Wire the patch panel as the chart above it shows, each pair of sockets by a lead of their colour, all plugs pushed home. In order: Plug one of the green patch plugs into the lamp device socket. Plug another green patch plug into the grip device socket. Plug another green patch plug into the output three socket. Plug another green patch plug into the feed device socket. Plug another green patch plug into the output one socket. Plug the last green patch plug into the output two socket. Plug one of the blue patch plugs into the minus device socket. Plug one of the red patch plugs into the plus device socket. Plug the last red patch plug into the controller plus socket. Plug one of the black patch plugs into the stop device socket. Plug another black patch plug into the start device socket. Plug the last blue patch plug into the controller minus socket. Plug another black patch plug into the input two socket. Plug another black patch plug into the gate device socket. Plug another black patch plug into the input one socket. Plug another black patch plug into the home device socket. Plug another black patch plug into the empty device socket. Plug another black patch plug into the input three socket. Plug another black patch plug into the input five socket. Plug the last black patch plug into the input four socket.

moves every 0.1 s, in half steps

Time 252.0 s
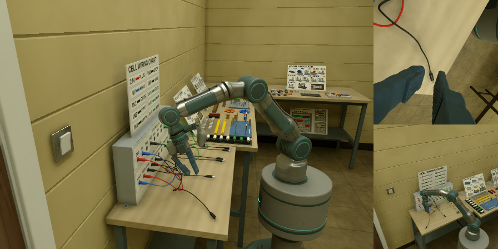C519 R515640499541591491591459506019e574558544

R554572423504440506500
R552574426504446504500
R545570433501456504500
R539566447501466504500
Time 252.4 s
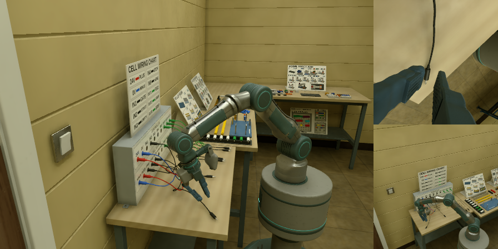C519 R525656484538592509584462538019e575564529

R531556469499480502500
R524546485499492502500
R512526497
hold
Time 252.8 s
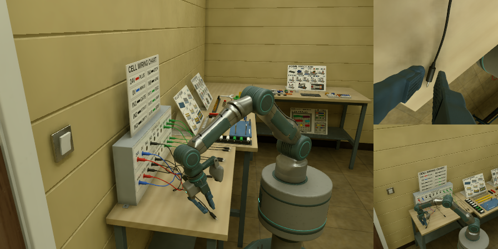C519 R529664481536592512582462543019e576566525

hold
hold
R511506505
R517518511
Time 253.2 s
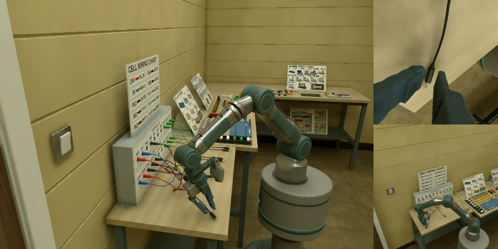C519 R530666481536592511582462543019e576565525

R517522511
R512522508
R508522506
R503522504498500499495
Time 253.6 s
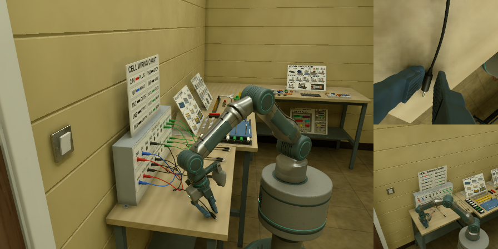C519 R532671483537592511582462543019e576565525

R502516501
R502512501500500500493
R502508501
R502508501
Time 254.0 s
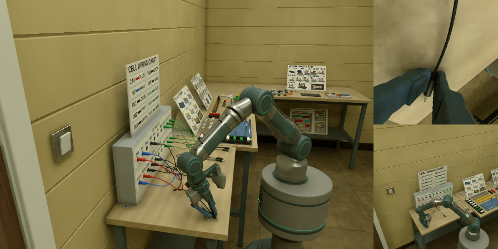C519 R532673483537592511582462543010e575567524

R502510501
R502512501500500500497
R502512501500500500505
R502512501500500500490
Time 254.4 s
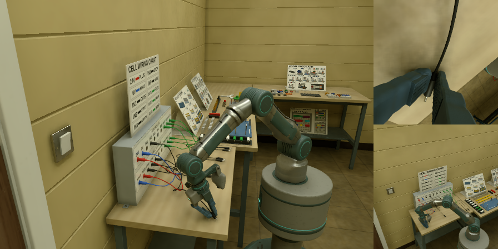C519 R532673483537592512582461543009e574567524

R502512501497500501500
R502510501
R502508501
R501504498
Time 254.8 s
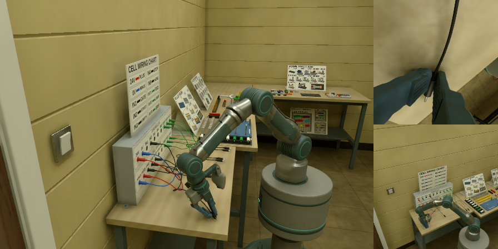C519 R532673483537592511582462543008e574567524

R500494500
R498478499
R498460499
R497452496
